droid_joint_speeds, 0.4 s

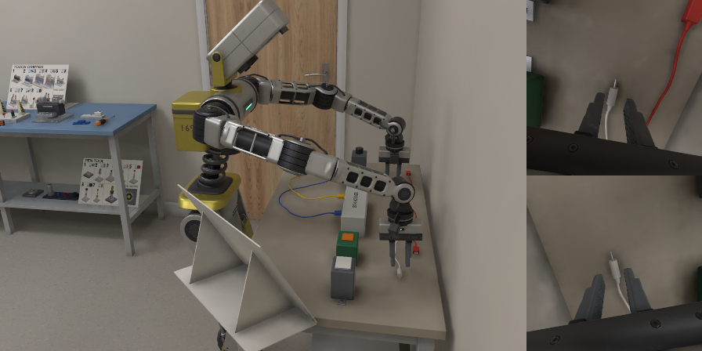R joints 82 26 -110 41 -81 67 -75, 601 -301 39, 5 -7 -100, -100 -3 -5, 28. L joints 82 28 -110 42 -81 70 -74, 586 315 37, 0 7 -100, 100 2 0, 28. Torso joints 456. Base. Camera 529 -1581 806, -22 90 -37, 98 22 -4

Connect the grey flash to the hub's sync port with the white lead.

[-0.13, -0.09, 0.02, -0.20, 0.02, -0.07, -0.09, 0.75, -0.13, -0.09, 0.02, -0.20, 0.02, -0.06, -0.07, 0.75, 0.000, 0.000, 0.000, 0.000]
